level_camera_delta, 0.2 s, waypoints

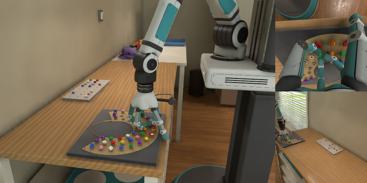R 25 426 773, -1 100 0, -93 -1 -38, 12, tips 0 -14 132, 102 -33 138, 8 10 131, -9 11 132, -102 -33 138. Base. Camera 444, 0 34 94, 100 1 0

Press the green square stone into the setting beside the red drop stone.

R500498500500500499498t500502499i499500500m499501501r500499500l501500500 B500500500
